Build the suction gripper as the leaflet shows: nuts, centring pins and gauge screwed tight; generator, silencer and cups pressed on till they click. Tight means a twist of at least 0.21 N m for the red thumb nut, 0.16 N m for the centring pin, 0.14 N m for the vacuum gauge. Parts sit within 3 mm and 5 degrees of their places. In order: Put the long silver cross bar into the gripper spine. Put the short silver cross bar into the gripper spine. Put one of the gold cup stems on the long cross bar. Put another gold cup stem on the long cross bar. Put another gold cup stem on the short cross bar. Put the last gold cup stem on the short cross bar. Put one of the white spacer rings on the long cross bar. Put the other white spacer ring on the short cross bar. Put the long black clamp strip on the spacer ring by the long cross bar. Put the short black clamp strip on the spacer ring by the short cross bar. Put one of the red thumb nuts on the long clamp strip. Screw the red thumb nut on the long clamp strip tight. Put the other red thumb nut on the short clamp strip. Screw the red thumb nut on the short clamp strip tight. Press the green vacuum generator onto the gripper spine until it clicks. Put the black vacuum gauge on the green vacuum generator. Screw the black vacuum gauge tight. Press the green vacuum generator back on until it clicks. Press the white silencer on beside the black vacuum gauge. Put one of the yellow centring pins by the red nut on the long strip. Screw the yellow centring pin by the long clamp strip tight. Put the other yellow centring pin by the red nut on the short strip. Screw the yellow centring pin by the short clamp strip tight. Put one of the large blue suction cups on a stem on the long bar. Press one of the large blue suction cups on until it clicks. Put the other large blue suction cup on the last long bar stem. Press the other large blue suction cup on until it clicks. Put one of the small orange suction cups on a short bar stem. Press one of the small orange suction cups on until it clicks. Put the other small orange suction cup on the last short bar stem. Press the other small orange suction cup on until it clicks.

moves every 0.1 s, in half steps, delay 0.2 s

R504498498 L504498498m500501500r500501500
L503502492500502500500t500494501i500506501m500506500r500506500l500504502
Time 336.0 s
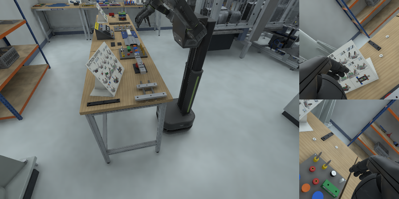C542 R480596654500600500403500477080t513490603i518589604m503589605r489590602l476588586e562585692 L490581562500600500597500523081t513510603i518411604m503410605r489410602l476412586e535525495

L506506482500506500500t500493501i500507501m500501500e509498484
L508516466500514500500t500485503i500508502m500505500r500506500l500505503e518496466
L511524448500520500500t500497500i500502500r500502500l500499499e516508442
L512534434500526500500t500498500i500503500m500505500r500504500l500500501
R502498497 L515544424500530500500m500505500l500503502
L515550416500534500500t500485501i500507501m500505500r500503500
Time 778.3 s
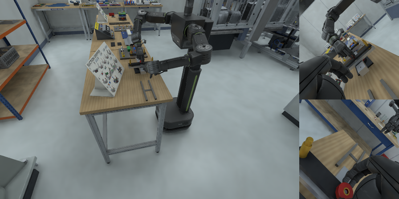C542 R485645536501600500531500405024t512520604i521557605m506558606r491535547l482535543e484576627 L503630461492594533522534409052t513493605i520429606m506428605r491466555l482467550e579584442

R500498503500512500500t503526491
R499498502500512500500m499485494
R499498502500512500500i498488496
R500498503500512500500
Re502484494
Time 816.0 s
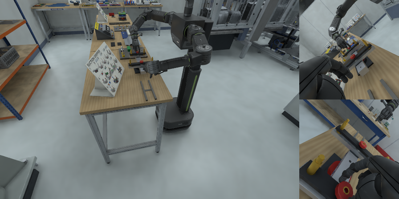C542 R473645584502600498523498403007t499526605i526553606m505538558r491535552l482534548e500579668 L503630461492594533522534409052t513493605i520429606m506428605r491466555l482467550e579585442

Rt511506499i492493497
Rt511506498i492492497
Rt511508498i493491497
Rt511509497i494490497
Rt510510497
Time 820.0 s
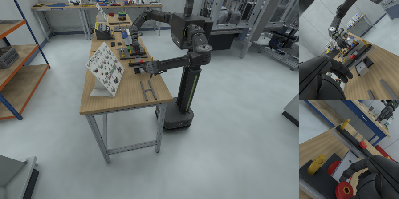C542 R473645584502600498523498403008t500525605i526554605m505538558r491535552l482534548e500579668 L503630461493594533522534409052t513493605i520429606m506428605r491466555l482467550e579585442

Rt512507498i493492497
Rt511508498i493491497
Rt510509497i494490497
Rt509511497
Rt504500500i498501500
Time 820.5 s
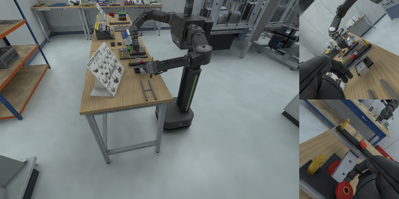C542 R473645584502600498523498403015t508520605i516558605m505538558r491535552l482534548e500579668 L503630461493594533522534409052t513493605i520429606m506428605r491466555l482467550e579585442

Rt502497500i499504500
Rt501496500i500505500
Rt496497500i503503500
Rt490500500i510500500
Rt484504500i514495500
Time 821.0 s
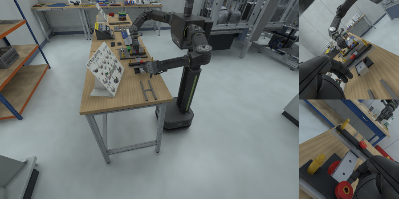C542 R473645584502600498523498403021t513516605i512562605m505538558r491535552l482534548e500579668 L503630461493594533522534409052t513493605i520429606m506428605r491466555l482467550e579585442

Rt485507500i514493500
Rt492509500i507492500
Rt502511500i500491499
Rt508512499i495489497
Rt510508500i494490498
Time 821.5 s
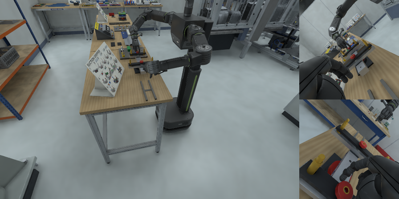C542 R473645584502600498523498403011t496522605i528555606m505538558r491535552l482534548e500579668 L503630461493594533522534409052t513493605i520429606m506428605r491466555l482467550e579585442

hold
Rt509505500i494492498
Rt510505499i493492497
Rt511505498i492492496
Rt512506498i492492496
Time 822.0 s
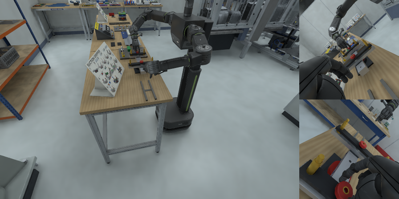C542 R473645584502600498523498403008t500525605i526554606m505538558r491535552l482534548e500579668 L503630461493594533522534409052t513493605i520429606m506428605r491466555l482467550e579585442

Rt512507498i493492497
Rt511509498i494491497
Rt510510498i496490498
Rt505499500i496500500
Rt504497500i498502500
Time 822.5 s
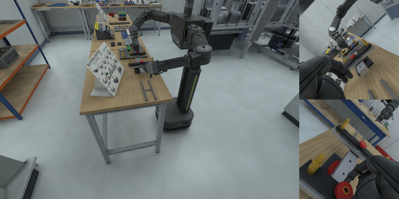C542 R473645584502600498523498403015t509520605i515558605m505538558r491535552l482534548e500579668 L503630461493594533522534409052t513493605i520429606m506428605r491466555l482467550e579585442

Rt503495500i499504500
Rt500496500i501503500
Rt493499500i507501500
Rt486503500i513497500
Rt484507500i515494500
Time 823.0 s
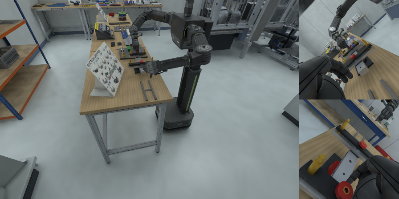C542 R473645584502600498523498403022t513515605i513562606m505538558r491535552l482534548e500579668 L503630461492594533522534409052t513493605i520429606m506428605r491466555l482467550e579585442

R502500501t489508499i510493499
Rt498509500i503491499
Rt505511499i496489498
Rt508511499i493489497
Rt509507500i494492498
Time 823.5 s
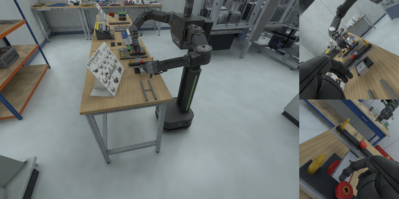C542 R473645584502600498523498403009t497524605i528554605m505538558r491535552l482534548e500579668 L503630461493594533522534409052t513493605i520429606m506428605r491466555l482467550e579585442

Rt509506500i494492498
Rt509505499i494493497
Rt510506499i493493497
Rt511506498i493493497
Rt512507498i493492497
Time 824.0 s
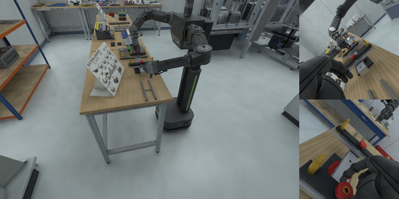C542 R473645584502600498523498403010t501524605i524555605m505538558r491535552l482534548e500579668 L503630461493594533522534409052t513493605i520429606m506428605r491466555l482467550e579585442

Rt511509497i493491497
Rt510510497
Ri497490498
Rt503499500i498501500
Rt502496500i498504500
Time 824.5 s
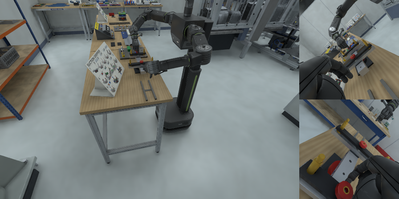C542 R473645584502600498523498403016t511519605i514558605m505538558r491535552l482534548e500579668 L503630461493594533522534409052t513493605i520429606m506428605r491466555l482467550e579585442

R503498502t501496500i499505500
Rt496498500i504503500
Rt488501500i511499500
Rt484505500i516495500
Rt486507500i514493500
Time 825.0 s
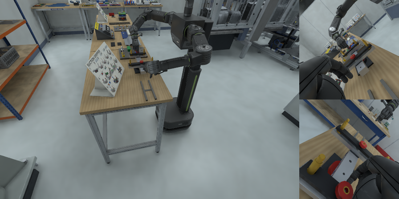C542 R473645584502600498523498403022t511515605i514562605m505538558r491535552l482534548e500579668 L503630461492594533522534409052t513493605i520429606m506428605r491466555l482467550e579585442

Rt494509500i506492500
Rt503511499i498490498
Rt508513499i493488497
Rt510507500
Ri494492498
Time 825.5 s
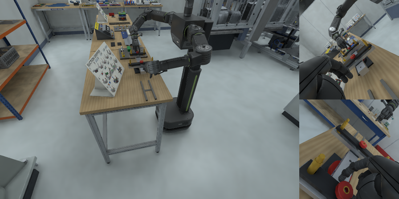C542 R473645584502600498523498403007t498526605i528553605m505538558r491535552l482534548e500579668 L503630461493594533522534409052t513493605i520429606m506428605r491466555l482467550e579585442

Rt509505500i494492498
Rt510505499i493493497
Rt510506498i492492497
Rt511507498i492492497
Rt511508498i493491497
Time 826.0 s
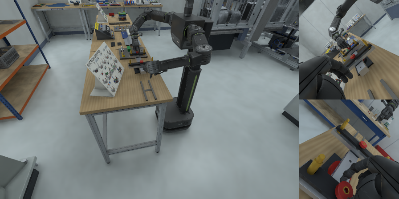C542 R473645584502600498523498403010t502523605i523555606m505538558r491535552l482534548e500579668 L503630461493594533522534409052t513493605i520429606m506428605r491466555l482467550e579585442

Rt510509497i494491497
Rt509510497
Rt504500500i497500500
Rt502497500i498503500
Rt501496500i499505500
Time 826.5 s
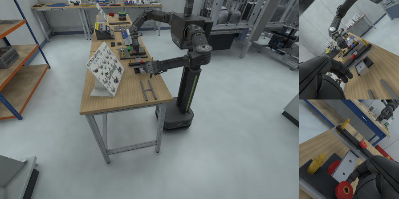C542 R473645584502600498523498403016t512519605i513558605m505538558r491535552l482534548e500579668 L503630461493594533522534409052t513493605i520429606m506428605r491466555l482467550e579585442

Rt498497500i502503500
Rt491499500i508501500
Rt485503500i514496500
Rt484507500i515493500
Rt491508499i509492499
